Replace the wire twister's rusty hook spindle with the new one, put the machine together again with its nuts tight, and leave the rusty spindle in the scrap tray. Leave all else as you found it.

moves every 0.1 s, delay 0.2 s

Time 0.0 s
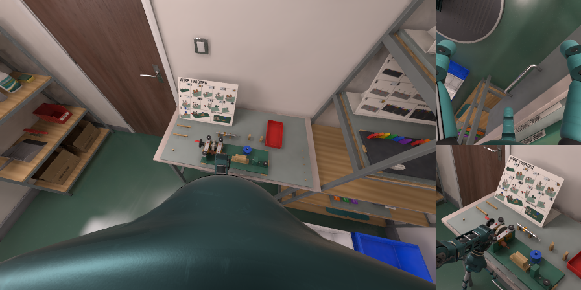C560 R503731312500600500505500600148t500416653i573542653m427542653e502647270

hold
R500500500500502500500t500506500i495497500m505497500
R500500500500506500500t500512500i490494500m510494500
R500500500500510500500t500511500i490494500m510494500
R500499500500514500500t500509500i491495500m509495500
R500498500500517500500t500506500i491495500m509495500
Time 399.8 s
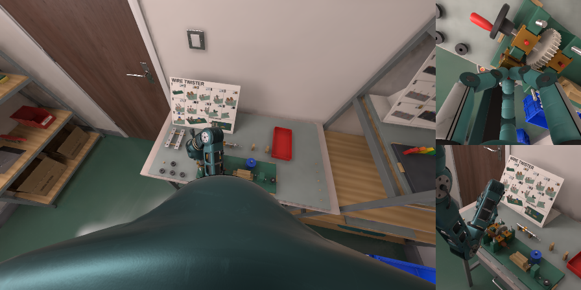C560 R476670330500600500599500483001t500492652i508505652m492505652e499647271

R482498524
R483500525
R485501526
R486503527
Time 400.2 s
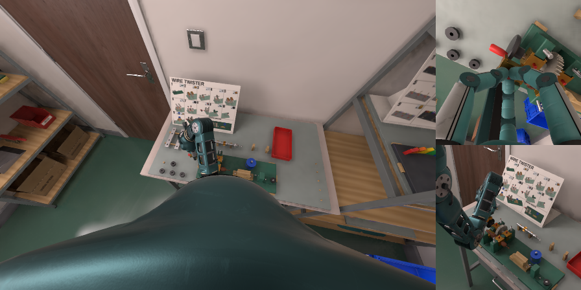C560 R467669339501600499599499483001t500492652i508505652m492505652e495644280

R488505529
R490507529
R492509528
R493511528
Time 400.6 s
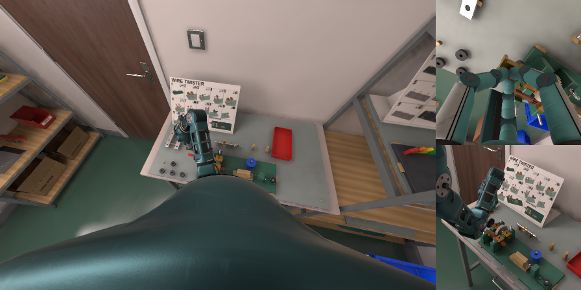C560 R460670351501600499599499483001t500492652i508505652m492505652e492639290

R493512527
R494514525
R496518522
R499522519
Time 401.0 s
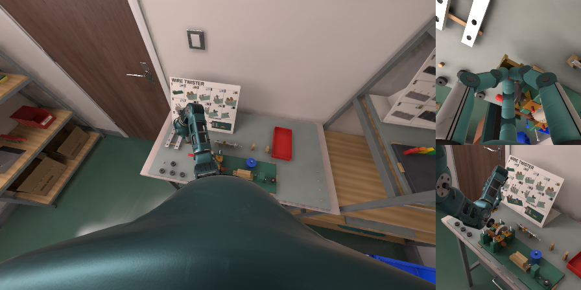C560 R456675363501600499599499483001t500492652i508505652m492505652e489633299

R501525514
R501527509
R501523505
R501517502
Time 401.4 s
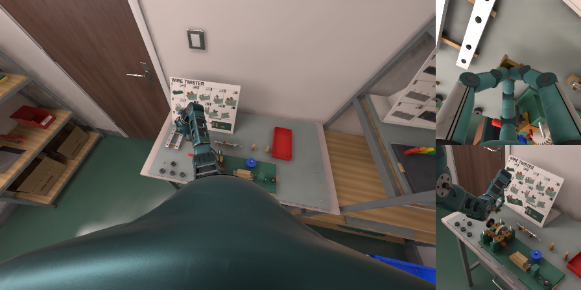C560 R455685371501600499599499483001t500492652i508505652m492505652e488628305

R501513501
R501511500
R500508500
R500506499
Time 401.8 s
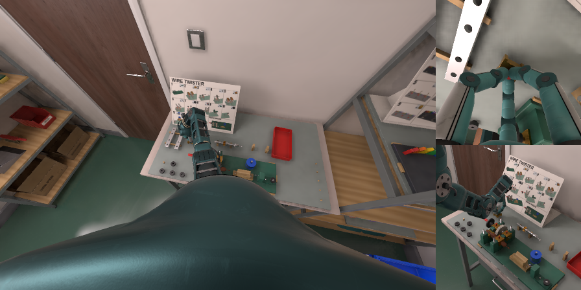C560 R456693373500600499599499483001t500492652i508505652m492505652e488626307

hold
R500501499
hold
hold
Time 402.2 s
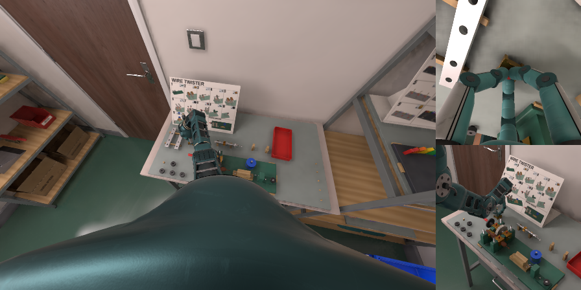C560 R456696373500600500599500483001t500492652i508505652m492505652e488626307

Rt500506497i492495495m508495495
Rt500500499i499500500m501500500
Rt500499500i501500500m499500500
Rt500499500i501501500m499501500
Rt500498500i502501500m498501500
Rt500498500i502501500m498501500
Rt500493500i505503500m495503500
Rt500494500i506503500m495503500
Ri504502500
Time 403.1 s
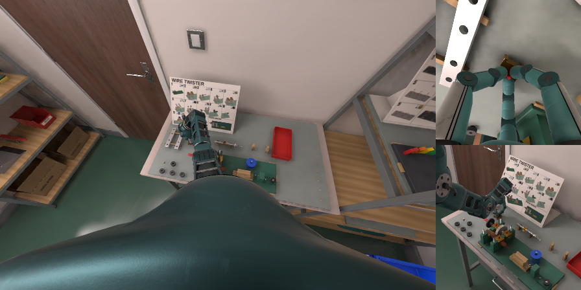C560 R456696373500600500599500483007t500489652i511506652m489506652e488626307

Rm499501500
R500496500
R500489500
R499487500
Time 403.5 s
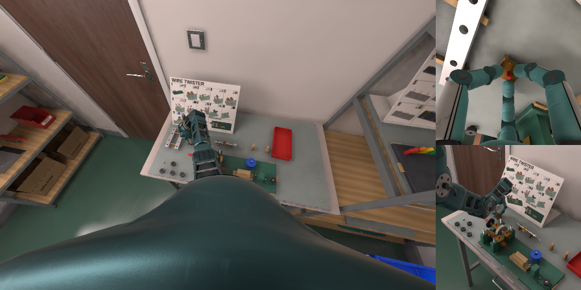C560 R456696373500600500599500483018t500483652i515509652m485509652e488626307

hold
R500498500
hold
hold
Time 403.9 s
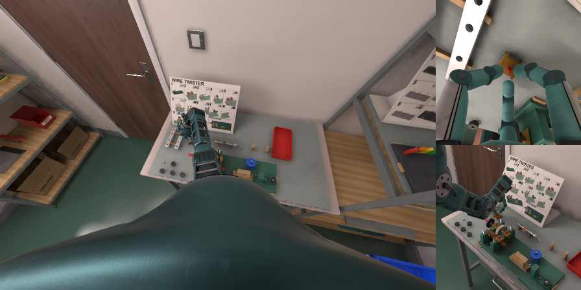C560 R455692373500600500599500483018t500483652i515509652m485509652e488627306

hold
R501492500500502500500
R502483499500504500500
R504474497500507500500
R506468493500510500500
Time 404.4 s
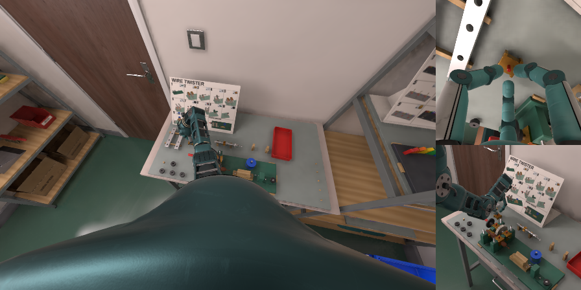C560 R456690373500600500598500481018t500483652i515509652m485509652e488627306

R510469488500513500500
R514474483499515500500
R518479478499516500500
R520483474500516499500
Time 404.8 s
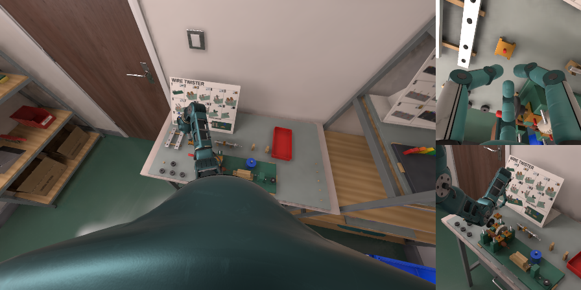C560 R459677369500600500594500466018t500483652i515509652m485509652e490632301

R521486471500516499500
R521489471499516500500
R522493471499516500500
R522496471499516499500
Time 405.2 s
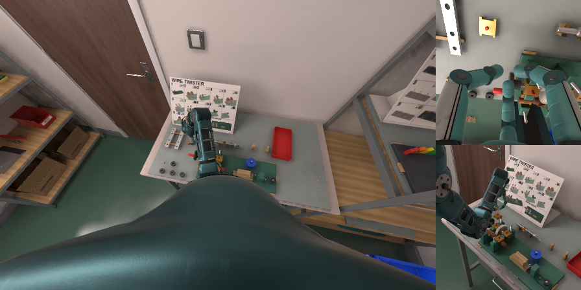C560 R468670358500600501583501444018t500483652i515509652m485509652e494639290

R522498472499516499500
R523500473499516500500
R524501473500516500500
R525501473500516499500
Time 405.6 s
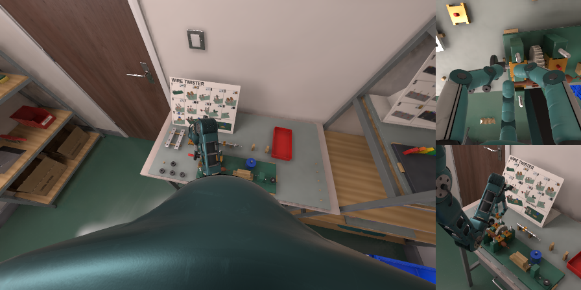C560 R478668346500600500567500426018t500483652i515509652m485509652e497644278

R525501472499515499500
R524502472499515499500
R523506473500513499500
R522510476500510500500
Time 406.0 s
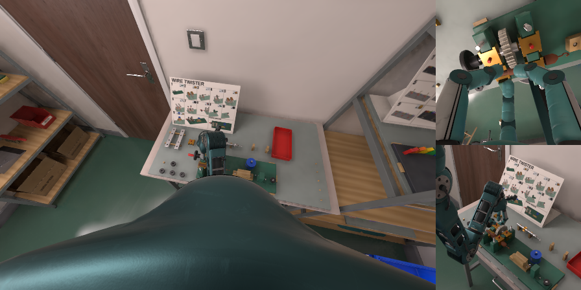C560 R489668334500600500548500412018t500483652i515509652m485509652e500648266

R516513483499507500500
R509515490
R505516496500501499500
R502515500
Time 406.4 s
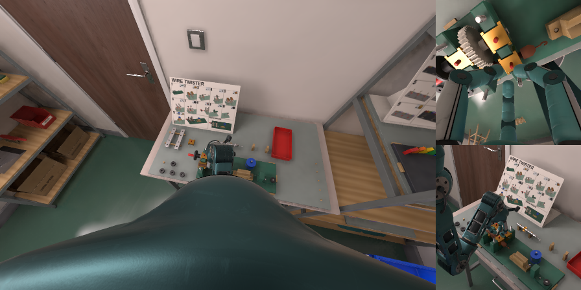C560 R497673325500600500535500406018t500483652i515509652m485509652e501649254

R500512500
R500509500
R500505500
hold
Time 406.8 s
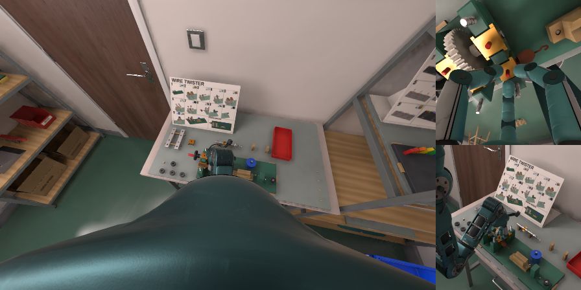C560 R498679325500600500535500406018t500483652i515509652m485509652e501649249

hold
R499501500
Rt500502500i498499500m502499500
R499501500t500504500i497498500m503498500
Rm504498500
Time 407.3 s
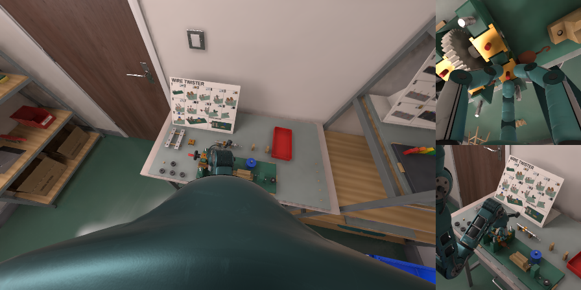C560 R498680325500600500535500406018t500483652i515509652m485509652e501649248

Rt500504500i496498500m504498500
Rt500504500i496498500m504498500
Rt500504500i496498500m504498500
Rt500504500i496498500m504498500
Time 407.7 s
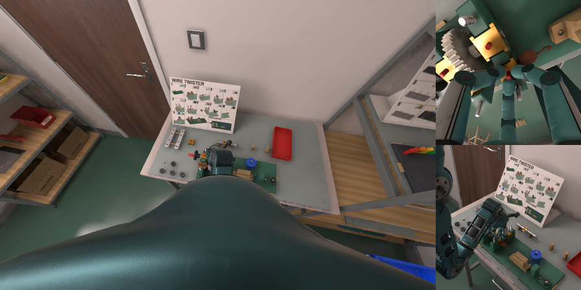C560 R498680325500600500535500406009t500488652i512507652m489506652e501649248

Rt500499500i498499500m499500500
Rt500504498i494497497m505497497
Rt500509495i489493493m511493493
R500500500t500513493i485491489m516491489
R500498500
R499497500t500511494i486492491
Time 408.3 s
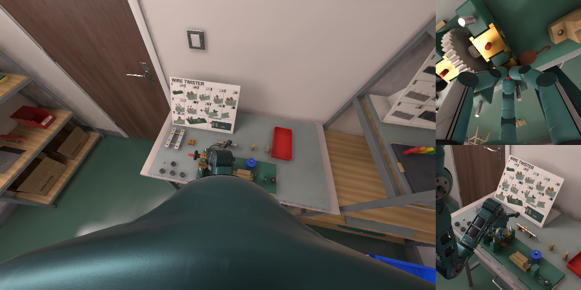C560 R498680325500600500535500406003t500490652i508505652m492505652e501649248

R499496501m514492491
R500495501
R500495500
hold
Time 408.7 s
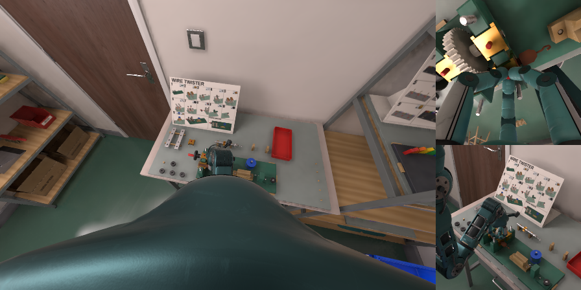C560 R498679325500600500535500406002t500491652i508505651m492504651e501649248

hold
hold
R500496500
R500492501
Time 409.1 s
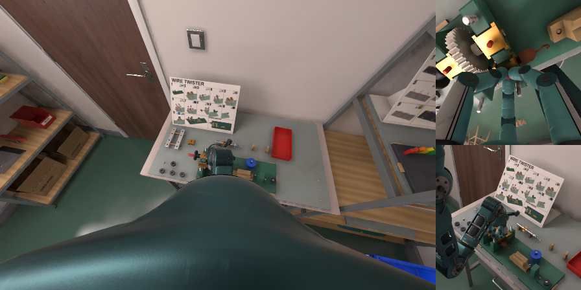C560 R498678325500600500535500406002t500491652i508505651m492504651e501649249

R500490501
R500490500
R501487500
R500485503
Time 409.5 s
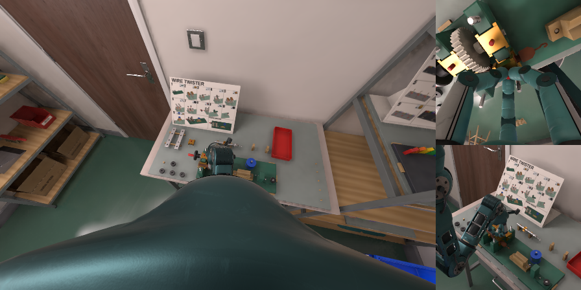C560 R498675325500600500535500406002t500491652i508505651m492504651e501649251

R495484511
R490485518499499500500
R486489523
R484494526500498500500
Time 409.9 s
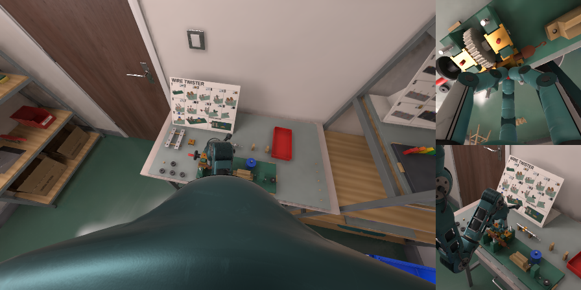C560 R496668328500600500535500406002t500491652i508505651m492504651e501649256

R483497526
R483498526500498501500
R483499527501498501500
R484500528501498500500
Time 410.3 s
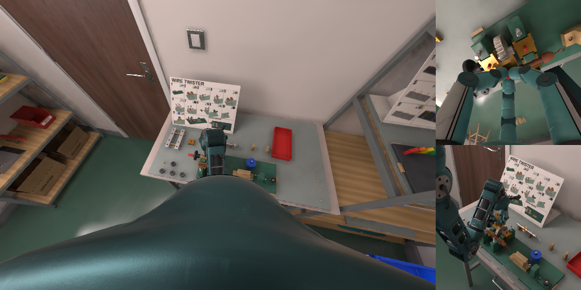C560 R489666339501600499537499407002t500491652i508505651m492504651e500647268

R484501528500498500500
R484501527500498500500
R483501526501498500500
R484502526501498500500
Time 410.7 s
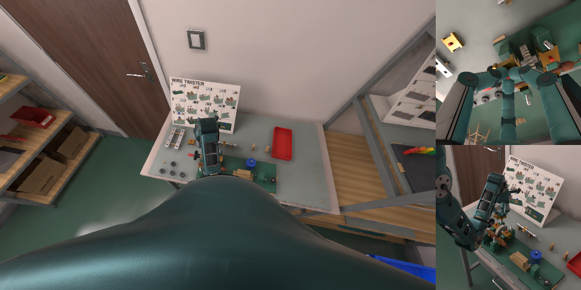C560 R482667351500600499540499408002t500491652i508505651m492504651e497644279

R485506526501498501500
R487511525501498501500
R489518521
R491523517501499500500
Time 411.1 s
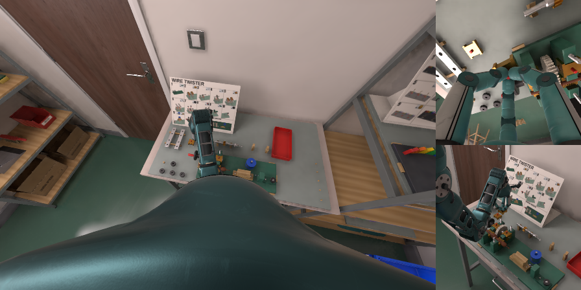C560 R475669362500600499543499410002t500491652i508505651m492504651e494640287

R494527513m513491491
R496529509m513491491
R498531506m513491491
R499530503m513491491
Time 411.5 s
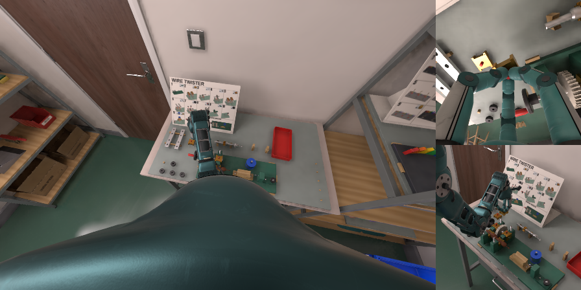C560 R471679369500600499544499410002t500491652i508505651m492504651e492638291

R500525500m513491491
R501518499m513491491
R500513500m513491491
R500511500500500500500m513491491
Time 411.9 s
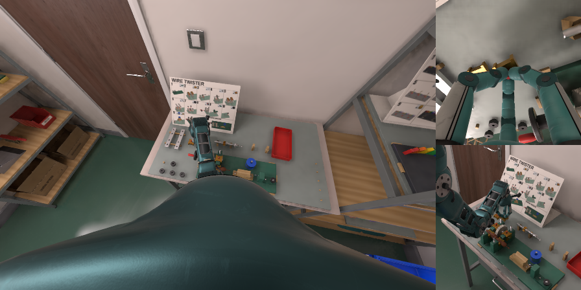C560 R471691370500600500544500410002t500491652i508505651m492504651e492639290

R500508500m513491491
R500506500i487491491m513491491
Ri487491491m513491491
Ri487491491m513491491
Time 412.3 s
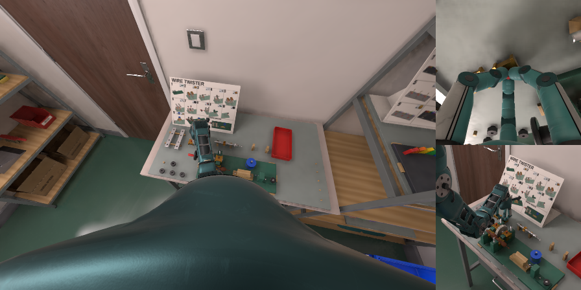C560 R471696370500600499544499410002t500491652i508505651m492504651e493639290

Ri487491491m513491491
Ri487491491m513491491
R500500500t500509496i490493494m510493494
Rt500503498i496498498m503497498
Rt500499500i501500500m499500500
Rt500499500
Rt500498500i501501500m499501500
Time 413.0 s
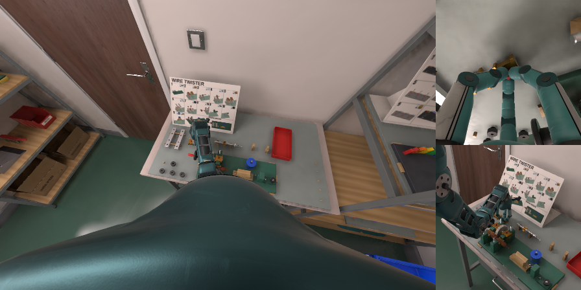C560 R470696370500600500544500410004t500490652i509505652m491505652e492639290

Rt500498500i502501500m498501500
Rt500494500i505503500m495503500
Rt500493500i506504500m494503500
Rt500493500
Rt500495501
R500499500m499501501
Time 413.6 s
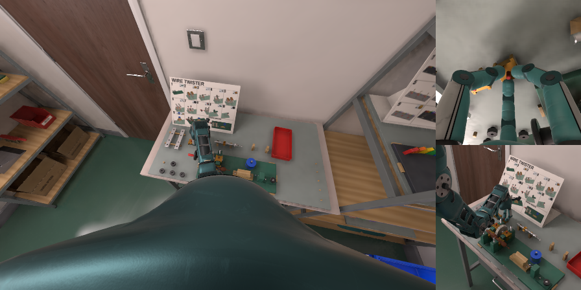C560 R470696370500600500544500410014t500484652i513508652m487508652e493639290

R500493500t500502500i497498499m504498499
R500487500t500508497i490494496m510494496
R500489500t500513494i485491492m515491491
Rt500498501i503502502m496502502
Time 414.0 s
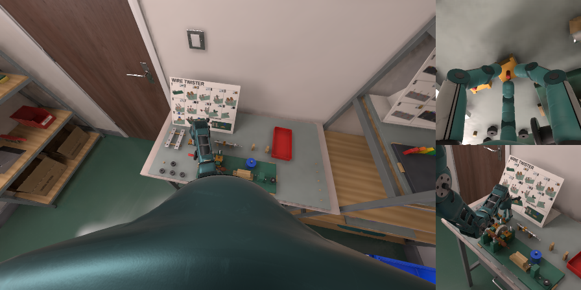C560 R470695370500600500544500410020t500480652i516509652m485509652e493639290

Rt500494503m491505504
hold
hold
R500496500e500496500
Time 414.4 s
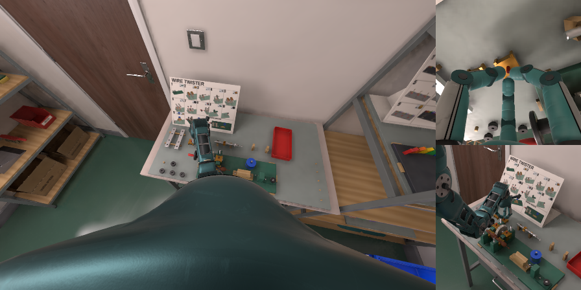C560 R470692370500600500544500410012t500484651i512507651m488507651e492639290

R500489500e500488500
R500481500e500481500
R500476500e500479500
R500474499e500480500
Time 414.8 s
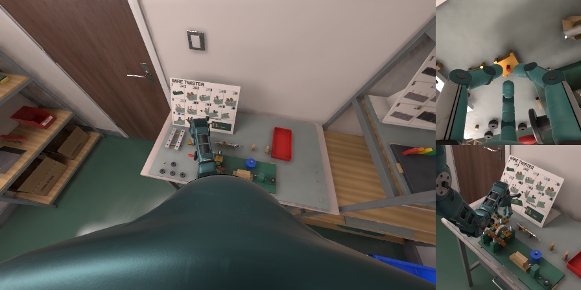C560 R470692370500600500544499410019t500482652i516509653m484509652e492639290

R500477500e500480500
R500479500e500480500
R500481500e500480500
R500481500e500480500
